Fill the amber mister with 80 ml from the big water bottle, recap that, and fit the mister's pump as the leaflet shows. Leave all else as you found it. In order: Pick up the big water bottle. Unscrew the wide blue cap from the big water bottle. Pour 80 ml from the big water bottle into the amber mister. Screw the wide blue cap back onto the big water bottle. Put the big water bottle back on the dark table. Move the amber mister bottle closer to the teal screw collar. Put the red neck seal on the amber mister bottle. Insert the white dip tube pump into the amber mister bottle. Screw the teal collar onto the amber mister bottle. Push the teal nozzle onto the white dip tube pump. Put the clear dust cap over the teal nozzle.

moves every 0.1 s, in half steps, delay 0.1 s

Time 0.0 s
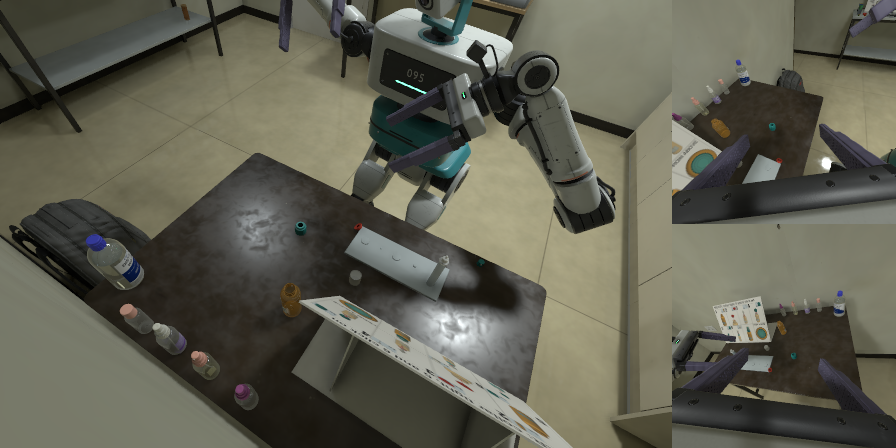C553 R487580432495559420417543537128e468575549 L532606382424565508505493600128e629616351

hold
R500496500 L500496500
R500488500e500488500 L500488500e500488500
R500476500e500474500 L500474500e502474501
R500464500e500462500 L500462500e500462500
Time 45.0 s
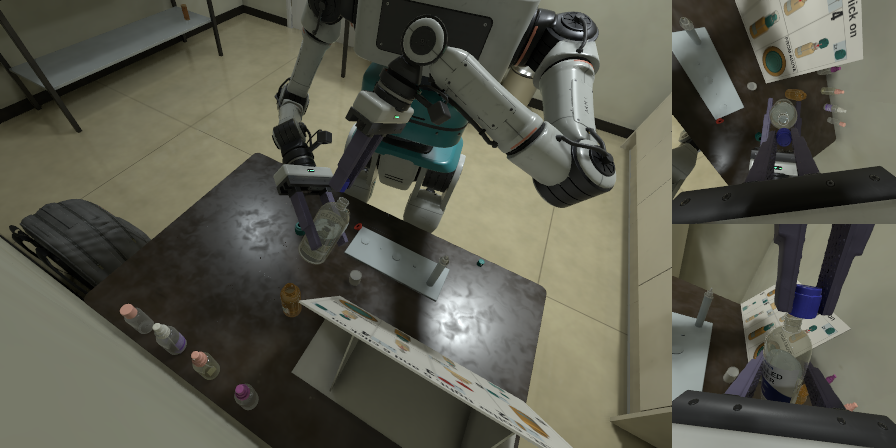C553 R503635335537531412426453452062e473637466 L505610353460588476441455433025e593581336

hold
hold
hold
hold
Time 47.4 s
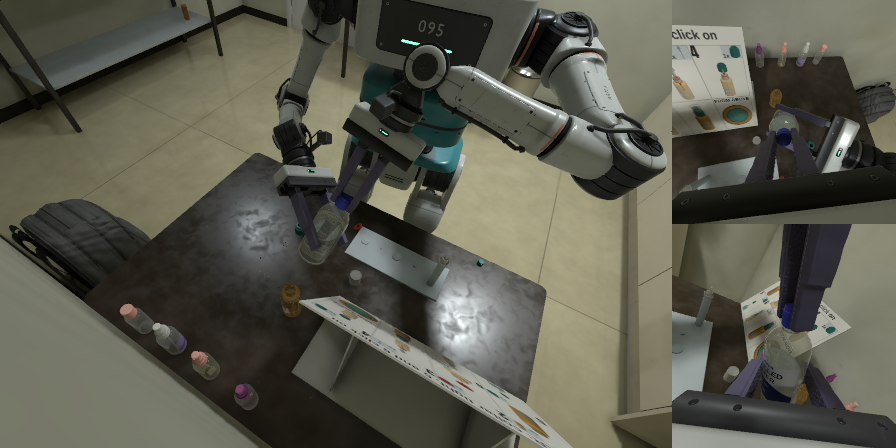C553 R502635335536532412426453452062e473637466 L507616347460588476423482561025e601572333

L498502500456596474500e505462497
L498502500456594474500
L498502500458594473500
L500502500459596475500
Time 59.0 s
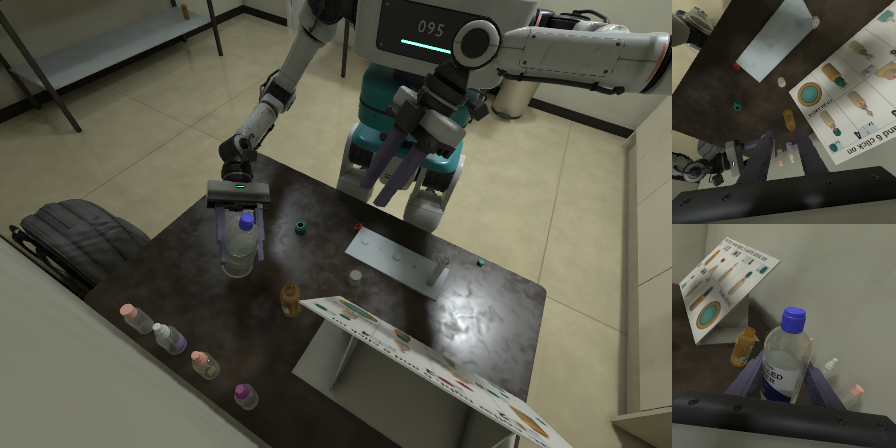C553 R454645330514528405407471477062e463633467 L520606344457586473547496412039e619540337

R362506493504530483500 L534500479526440520500
R362506493504530483500 L532500480526440522500
R362508493504530483500 L532502480526440522500
R365514495502528483500e482490455 L530502478526440522500
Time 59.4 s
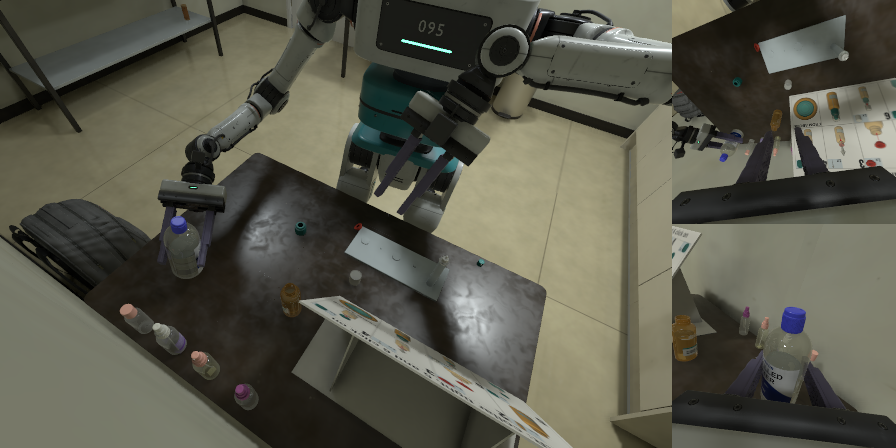C553 R423647328498530405401485498062e458630462 L528606339456585471580522444039e628544337

R367522496502526485500e483488449 L530502478529440524500
R375530496503524487500 L530504478529442524500
R396530495503520489500 L530506478527442524500
R419530496504516491500 L528506481527442524500e534514512
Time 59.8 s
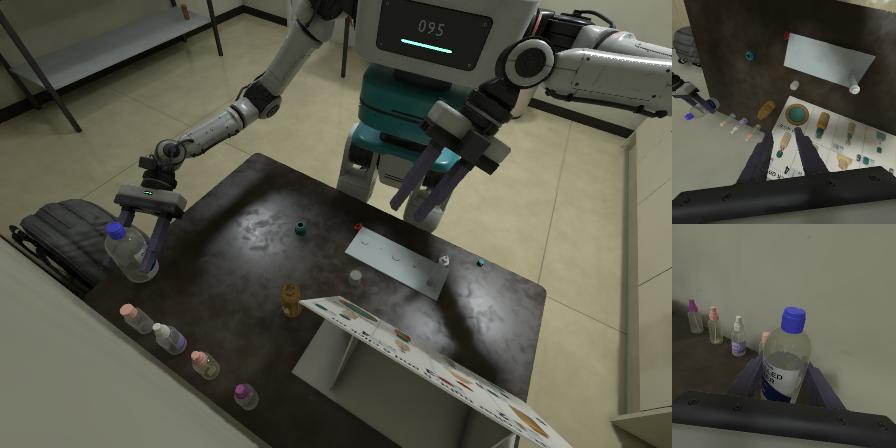C553 R395652328484532407401497516062e454627451 L534607334455583469589545490039e637548339

R450528498503510495500 L528504481529442524500
R475526500 L528504479529442524500
R492524500500502500500 L528508479527442526500
R498518499 L528508479527442526500
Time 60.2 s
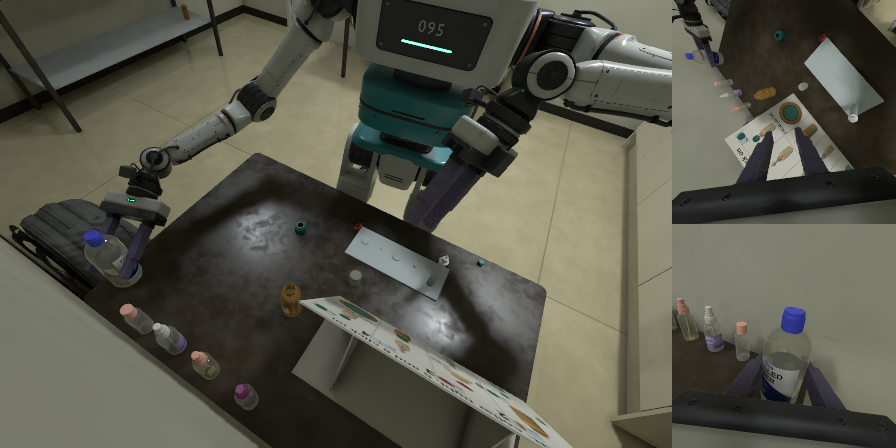C553 R385658327480534408402500521062e451624443 L540608330454582466573557538039e645552341

R502512500 L527506477529442526500
L527506477529442526500
L529508476527444526500
L530510478528444528500e530514521
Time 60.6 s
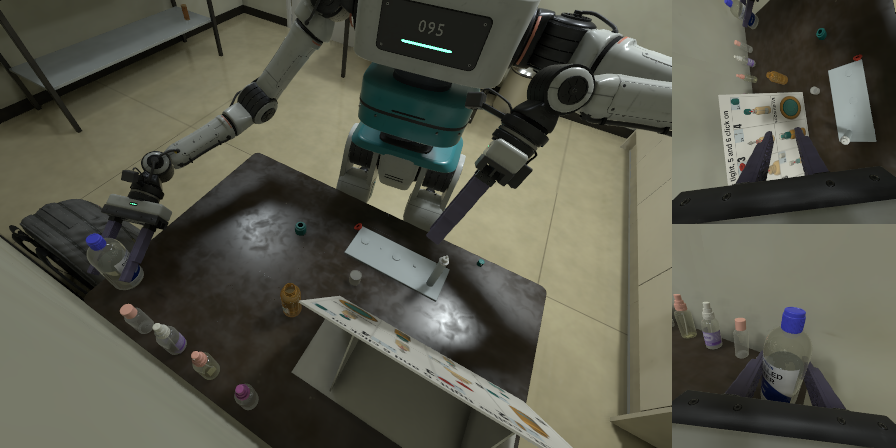C553 R385660327479533408402500522062e452625441 L546609325453580463536555575039e652557345

L530510478528444528500e533508523
L529508476528444528500
L531508474528444528500
L532508473530444530500
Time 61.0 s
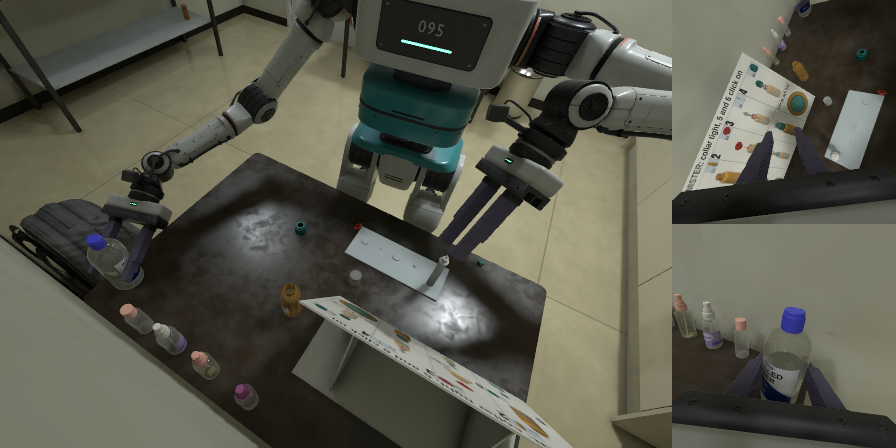C553 R386660327479534408402500522062e452625441 L553611319453579460489540591039e659560349

L535508475528444530500
L535508475528448528500
L531506476523456525500
L526504479519462520500
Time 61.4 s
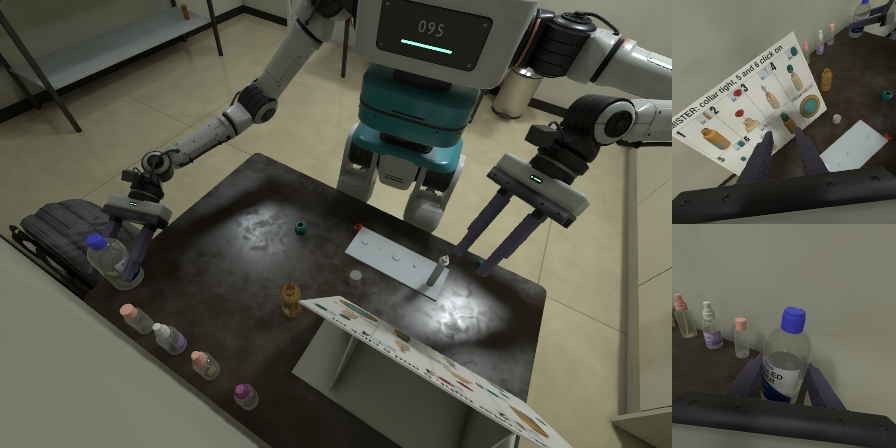C553 R386660327480534408402500522062e452625441 L560613314452577458447513584039e665563355

L519504487514474513500
L512502491508484508500
hold
hold
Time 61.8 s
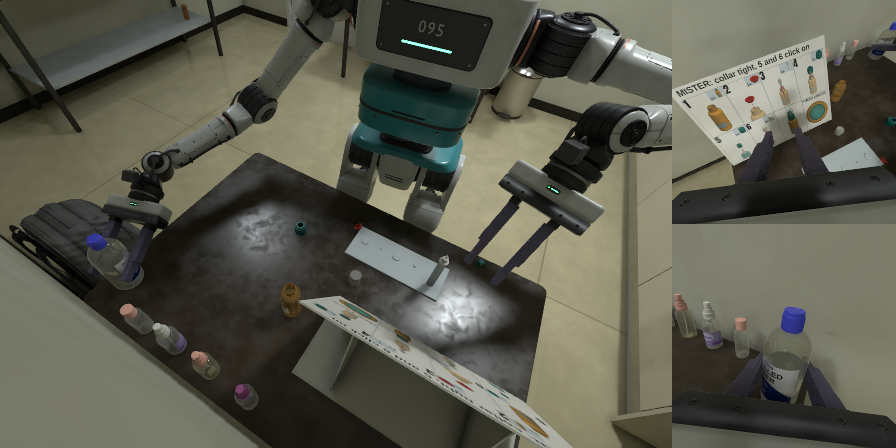C553 R386660327479534408402500522062e452625441 L564614311452577457433500574039e669564358

hold
R500500500500500500514
R500500500500500500511
hold
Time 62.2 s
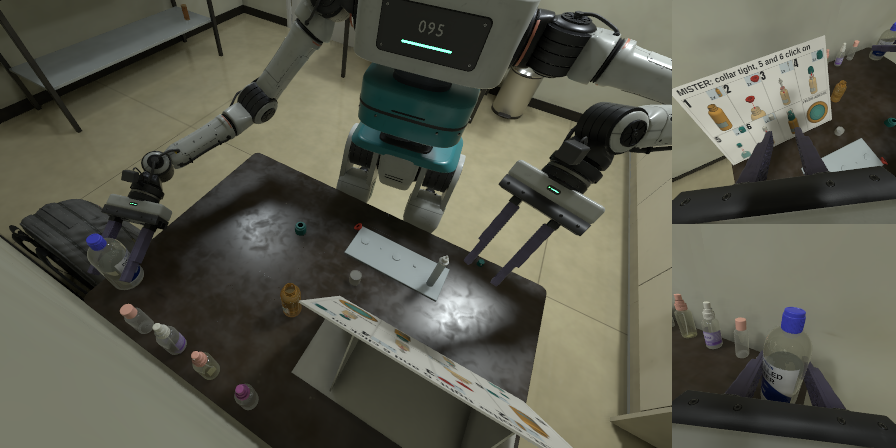C553 R386660327479534408402500522062e452625441 L564614311453577457433500574039e669564358

hold
hold
hold
hold
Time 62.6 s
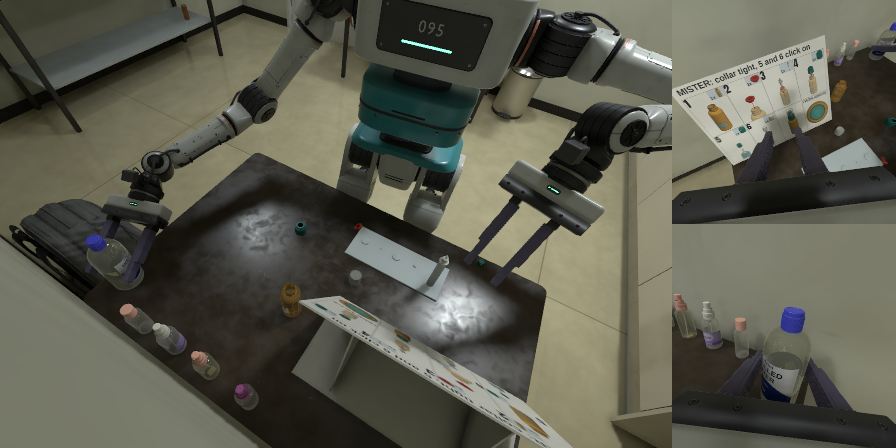C553 R386660327479534408402500522073e452625441 L564614311453577457433500574039e669564358

hold
R502494518
R507488535
R510482547
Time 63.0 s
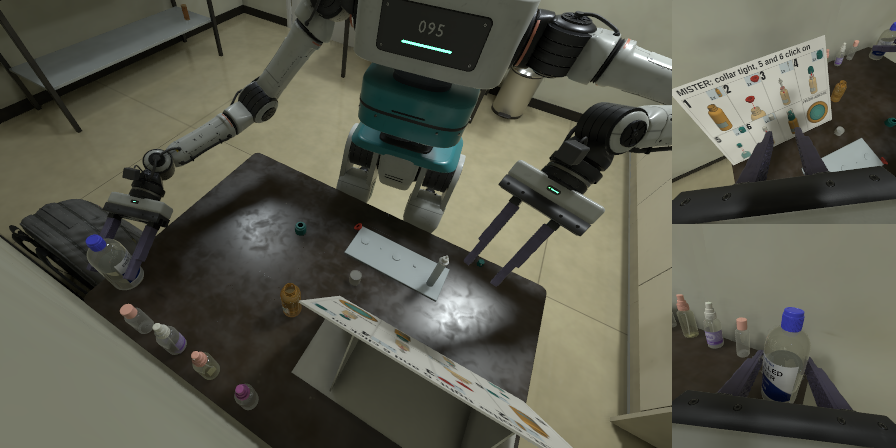C553 R386659330479534408402500522073e452625443 L563614311452577457433500574039e669564358

R511480551
R511480553
R517480551500498500503e508504558
R534482545500492500500
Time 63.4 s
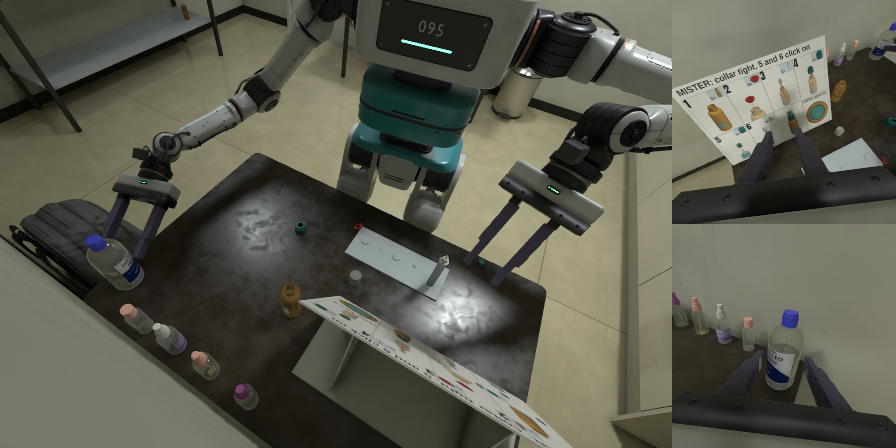C553 R389655341479534408402500522073e452627457 L563614311452577457433500574039e668564358

R560488534500484500500
R594494513498476500496
R622500492498468499500
R637508478498460499500
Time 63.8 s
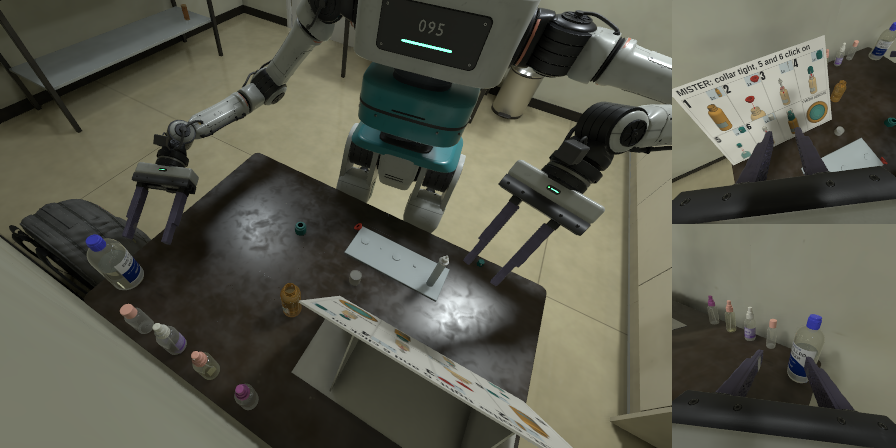C553 R405653346492534406400500509073e456628469 L563614311452577457433500574039e669564358

R637510470498456499500e515514484
R635514464498456499500e513514468 L500500500
R635512462498456500500e508510459
R633516462500456500500e506508451
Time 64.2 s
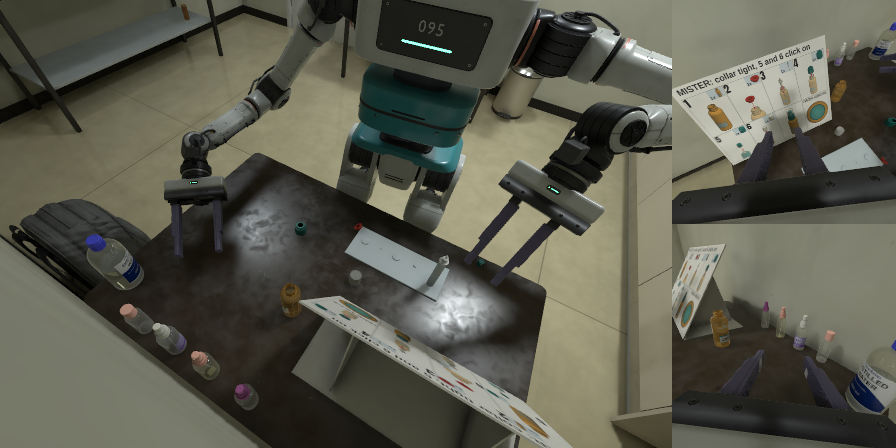C553 R435655339522532408403500477072e459630467 L564614311453577457433500574039e669564358

R630516459500456498500
R628518458500458498500
R619518458498462500500
R601518460498468500500
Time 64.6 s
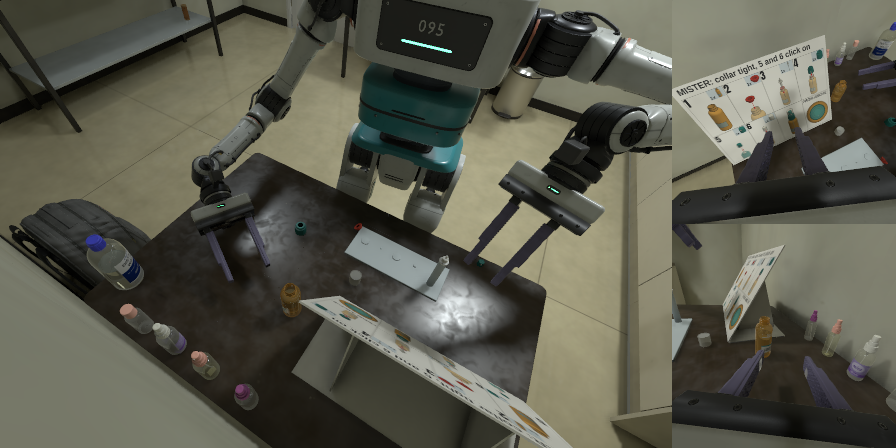C553 R463659330550531419415500447072e460632454 L564614311453577457433500574039e669564358

R580516464500476500500
R553512472500484500500
R529508484500492500500
R513504493
